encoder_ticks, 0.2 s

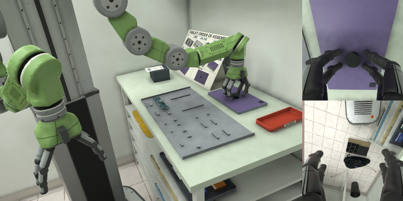R joints -11 -53 92 79 106 163 27, 361 -142 177, 0 0 -100, 0 100 0, 126, tips 18 -74 147, 18 74 147, -18 74 147, -18 -74 147. L joints 67 26 19 52 139 120 -38, 283 681 30, 0 -1 -100, 34 94 -1, 47, tips 18 32 147, 18 -32 147, -18 -32 147, -18 32 147. Torso joints 780. Base. Camera 829 -211 540, -73 51 -45, 62 77 -12
1923,1440,3100,2945,3259,3906,2359,126,18,-74,147,18,74,147,-18,74,147,-18,-74,147,2814,2342,2263,2643,3630,3416,1612,47,18,32,147,18,-32,147,-18,-32,147,-18,32,147,780,0,0,2048

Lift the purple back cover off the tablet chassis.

1923,1440,3100,2945,3258,3906,2359,126,18,-74,147,18,74,147,-18,74,147,-18,-74,147,2814,2343,2263,2643,3631,3414,1613,46,18,29,147,18,-29,147,-18,-29,147,-18,29,147,780,0,0,2048
